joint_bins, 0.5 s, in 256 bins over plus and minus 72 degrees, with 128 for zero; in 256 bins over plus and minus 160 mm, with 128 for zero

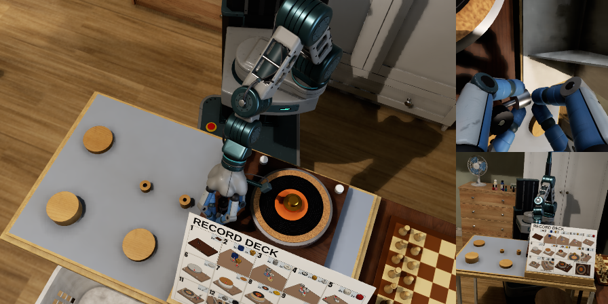R joints -65 102 17 123 -12 2 29, 554 -86 880, 60 -20 -77, 31 -84 45, 21, tips 0 -27 157, 13 0 151, 0 13 151, -26 0 156. Torso joints 527. Base. Camera 950 -46 2053, -45 -2 -89, -7 100 1

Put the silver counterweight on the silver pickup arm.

127 129 127 130 128 127 127 10 128 124 129 128 128 128 128 128 128 122 128 131 128 128 128 128
